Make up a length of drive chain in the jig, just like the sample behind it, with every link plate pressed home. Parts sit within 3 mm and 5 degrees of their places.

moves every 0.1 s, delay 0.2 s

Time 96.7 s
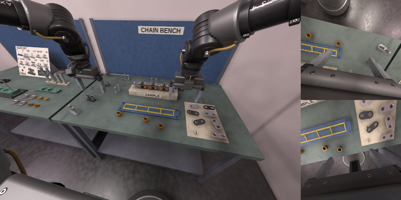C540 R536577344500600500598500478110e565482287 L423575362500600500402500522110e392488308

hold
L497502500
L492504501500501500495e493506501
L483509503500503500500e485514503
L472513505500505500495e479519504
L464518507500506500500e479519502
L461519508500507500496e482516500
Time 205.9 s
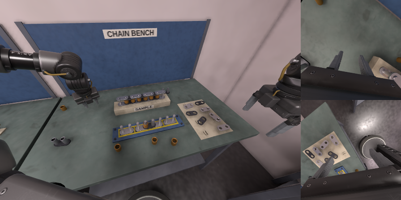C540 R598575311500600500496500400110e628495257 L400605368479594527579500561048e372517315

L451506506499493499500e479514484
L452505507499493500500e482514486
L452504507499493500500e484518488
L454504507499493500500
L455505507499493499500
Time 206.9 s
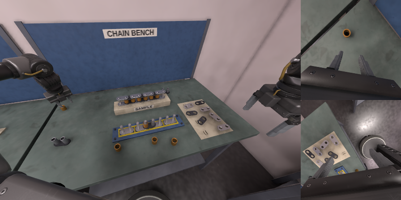C540 R598575311500600500496500400110e628495257 L356612376477595520566500575048e358533305

L472510510e501513505
L479507508e501509505
L486505505
L493503503
hold
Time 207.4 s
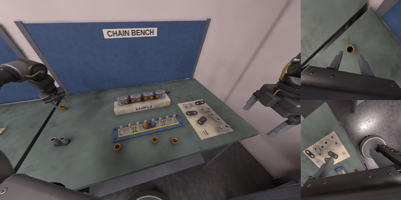C540 R598575311500600500496500400110e628495257 L344617380477595520566500575048e358538307

hold
hold
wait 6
L500502500
L499505501
L497510502
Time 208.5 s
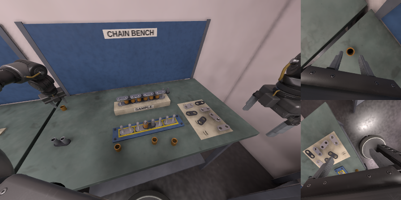C540 R598576311500600500496500400110e628495257 L343617380477595520566500575048e358539307

L495514502e501511504
L495517502
L496517502
L497513502
L498509501
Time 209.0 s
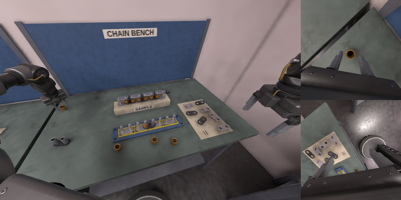C541 R598575311500600500496500400110e628495257 L341624381477595520566500575048e359543309

hold
hold
hold
L500500500500500500460
L500500500500500500460
L500500500500500500460
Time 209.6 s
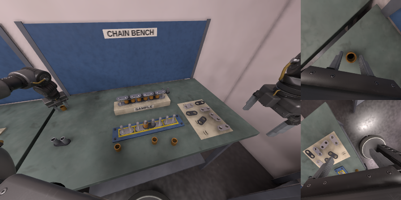C540 R598575311500600500496500400110e628495257 L341627382477595520566500575048e359544310

L500500500500500500460
hold
hold
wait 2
L500496500
L501491499
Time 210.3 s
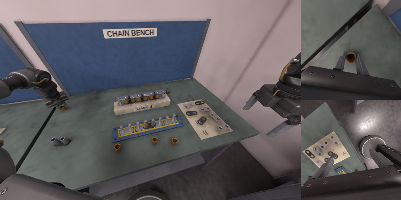C540 R598575311500600500496500400110e628495257 L341627382477595520566500575029e359544310

L506483497
L512477494
L523475490
L531475485
L536476483
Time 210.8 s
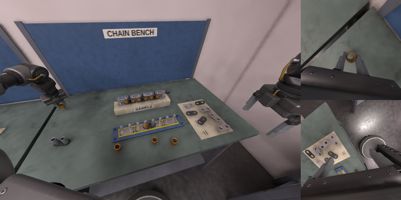C540 R598575311500600500496500400110e628495257 L347617379477595521566500575029e357541307

L538476483
L540478483e501484497
L541479483e505475499
L542482483499497500500e509471503
L543486483499494500500e514471508
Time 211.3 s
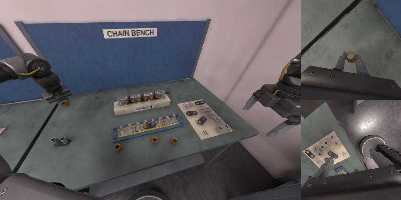C540 R598575311500600500496500400110e628494257 L367606370477595521566500575029e356533303

L545490486499491500500e519472514
L546493488499489499500e524473519
L547495488499488499500e529473522
L549496488500487500500e534470523
L548496488500487500500e537473522
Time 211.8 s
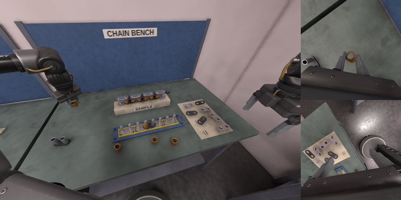C541 R598575311500600500496500400110e628495257 L387602364474595517554500584029e366520310

L549494488499488500500e538476522
L548494489499488499500e541476520
L547494490499488499500e542477518
L546495490500487500500e541483517
L547495490500488500500e540489517
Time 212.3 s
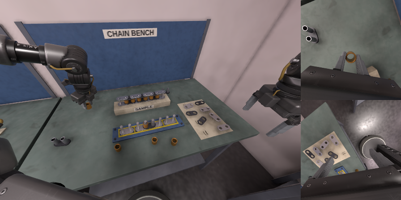C540 R598575311500600500496500400110e628495257 L413599357471595510533500594029e386507320

L548496490499489500500e542490516
L549497490499490499500e547485512
L549498491500492499500e547485509
L548499491500495500500e544491508
L547500492e541497509
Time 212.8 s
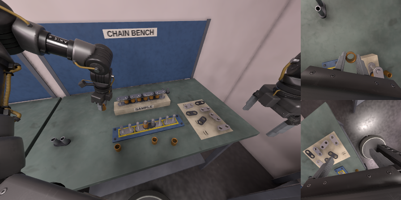C541 R598575311500600500496500400110e628495257 L435598353469595505517500599029e409500327

L547501492e540500508
L547502493e540500507
L547503493e541502505
L548502493e542502503
L549502492e542503501
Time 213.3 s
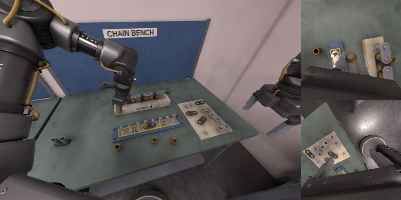C541 R598575311500600500496500400110e628495257 L459598349469595504515500599029e430500330

L548501493e542504500
L547502494e541505498
L547502493e542506496
L547503493e544502491
L542504494e542499487
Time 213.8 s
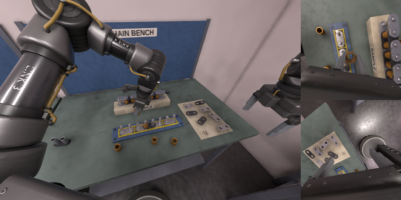C541 R598575311500600500496500400110e628495257 L486599344469595504515501599029e452502330

L535506496e535503489
L525510497e523508496
L516513499e515511500
L508514500e509510502
L504513499
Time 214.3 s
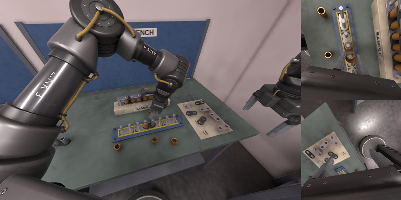C540 R598575311500600500496500400110e628495257 L500604343469595504515500599029e468505326

L502509499
L500506500
hold
hold
hold
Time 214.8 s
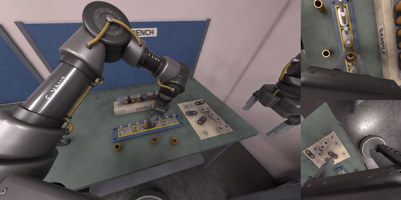C540 R598575311500600500496500400110e628495257 L500608343469595504515500599029e470508327

L500500500
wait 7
L500501500
L500503500
L500504500
L500504500
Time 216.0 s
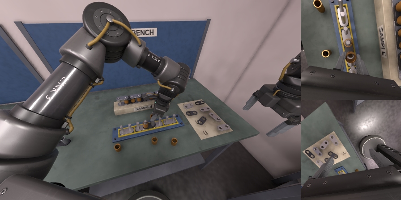C540 R598575311500600500496500400110e628495257 L500609343469595504515500599029e470509327

L500504500
L500505500
L500505500
L500505500
L500504500
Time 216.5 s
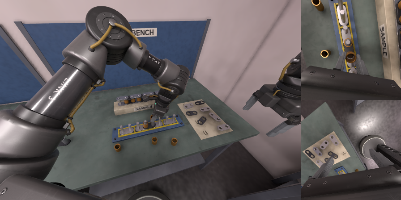C540 R598575311500600500496500400110e628495257 L500611343469595504515500599029e471511328

L500504500
L500503500
L499502500
L499501500
hold
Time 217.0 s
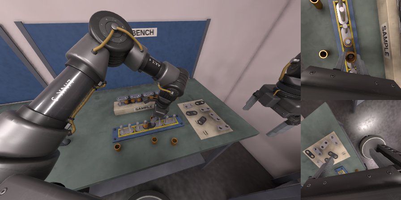C540 R598575311500600500496500400110e628495257 L500613343469595504515500599029e471512328

L500500500
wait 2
L500501500
L499503500
L500506500
L500509500
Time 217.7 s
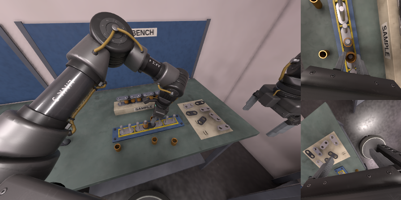C540 R598575311500600500496500400110e628495257 L500614343469595504515500599029e471513329

L500510500
L500510499
L500509499
L500509499
L500507500
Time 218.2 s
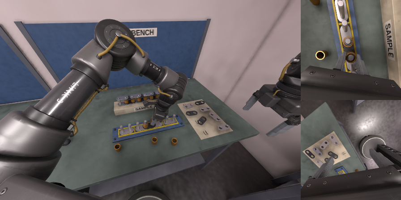C540 R598575311500600500496500400110e628495257 L500619343469595504515500599029e472516330

L500504500
hold
hold
L500501500499500500514
L500501500499500500510
hold
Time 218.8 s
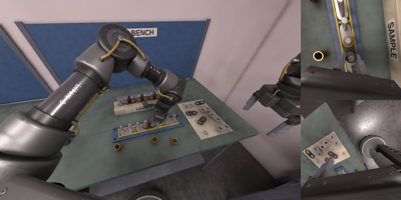C540 R598575311500600500496500400110e628495257 L500621343469595504515501599029e472518331

hold
hold
hold
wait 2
L500495500
L499490500
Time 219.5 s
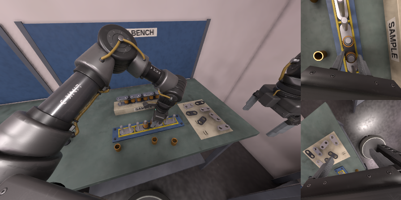C540 R598575311500600500496500400110e628495257 L500621343469595504515501599039e472518331

L499483499
L498477499500500500505e497481493
L493475500
L485476501500500500509
L473480502
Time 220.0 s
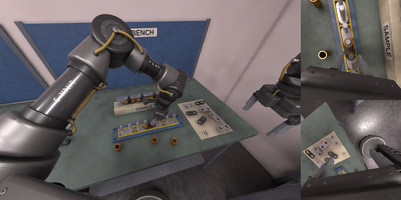C540 R598576311500600500496500400110e628495257 L498611343469595504515501599048e470511329

L462485502500500500507
L455488502
L453489502500500500505e458485502
L455491501500502500500e461486500
L460494500499505500500
